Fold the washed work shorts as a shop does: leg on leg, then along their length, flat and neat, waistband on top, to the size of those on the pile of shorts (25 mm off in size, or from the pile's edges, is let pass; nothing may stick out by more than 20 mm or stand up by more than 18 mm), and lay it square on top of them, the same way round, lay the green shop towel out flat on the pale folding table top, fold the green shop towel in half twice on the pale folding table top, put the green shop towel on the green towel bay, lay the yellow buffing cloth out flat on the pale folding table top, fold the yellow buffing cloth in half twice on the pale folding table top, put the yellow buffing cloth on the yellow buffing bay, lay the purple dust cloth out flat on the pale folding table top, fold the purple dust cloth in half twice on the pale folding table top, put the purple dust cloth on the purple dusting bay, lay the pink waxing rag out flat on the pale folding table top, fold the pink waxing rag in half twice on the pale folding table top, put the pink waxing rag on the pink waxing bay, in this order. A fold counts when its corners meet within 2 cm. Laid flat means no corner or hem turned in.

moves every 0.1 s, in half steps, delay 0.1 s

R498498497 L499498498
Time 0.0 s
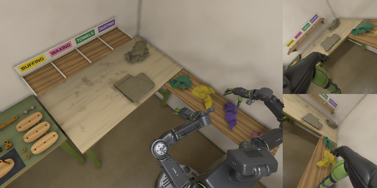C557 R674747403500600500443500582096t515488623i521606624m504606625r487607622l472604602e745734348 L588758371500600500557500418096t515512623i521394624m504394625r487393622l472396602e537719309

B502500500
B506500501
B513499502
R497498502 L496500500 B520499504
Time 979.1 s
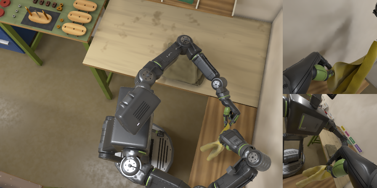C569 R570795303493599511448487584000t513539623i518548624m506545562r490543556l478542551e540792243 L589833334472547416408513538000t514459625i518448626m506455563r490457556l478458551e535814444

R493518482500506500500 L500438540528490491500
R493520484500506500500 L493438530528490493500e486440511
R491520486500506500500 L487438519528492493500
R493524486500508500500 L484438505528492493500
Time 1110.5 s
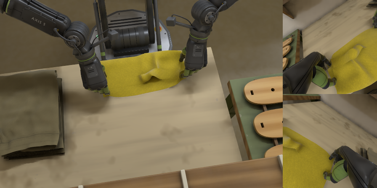C568 R467728353514598516522512403027t515518624i515576625m507544574r490540566l478539560e390648396 L535728368482598512495487599027t515483624i515424625m507457575r490460566l479460559e600649429

R492504536 L497504529
R492504536 L497504529
R491504537 L494504530
R490504535 L494504530503500499500
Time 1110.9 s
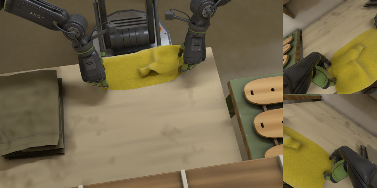C568 R466728360514598516522512403027t515518624i515576625m507544574r490540566l478539560e385649398 L534728374482598512495487599027t515483624i515424625m507457575r490460566l479460559e603650432

R490504535 L494504530
R489504537 L497504529
R489506537 L497504529i499500500
R492504536 L494504530
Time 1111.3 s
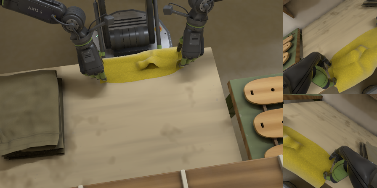C568 R464728366514598516522512403027t515518624i515576625m507544574r490540566l478539560e383650400 L534728379482598512495487599027t515483624i515424625m507457575r490460566l479460559e604651433

R492504536 L494504530
R492504536 L497504529
R490504535 L497504529
R490504535 L497504529
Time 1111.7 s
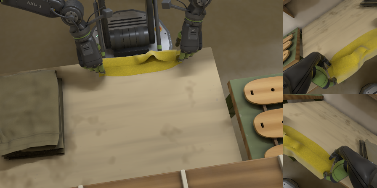C568 R462728373514598516522512403027t515518624i515576625m507544574r490540566l478539560e379651403 L533728385482598512495487599028t515483624i515424625m507457575r490460566l479460559e605652436

R492504536 L494504530i500500501
R491504533 L495504528
R493504523 L496504520
Li501502500
